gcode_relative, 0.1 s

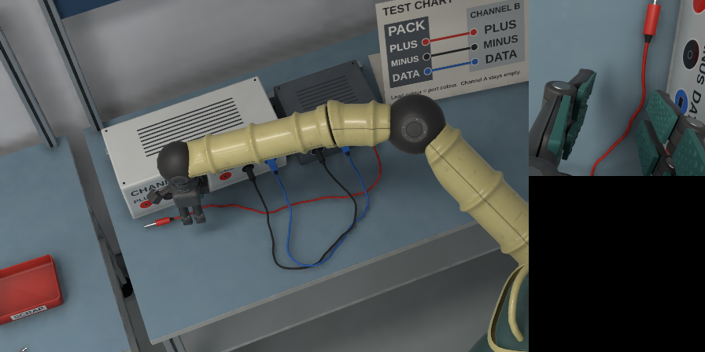R 867 152 113, 9 -6 -99, 80 -60 11, 48. Camera -40 609 1850, 42 -31 -85, -68 -73 -7

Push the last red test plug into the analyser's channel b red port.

G91 G1 X16.7 Y11.7 Z-8.2 A0.0 B0.1 C2.1 S48.5
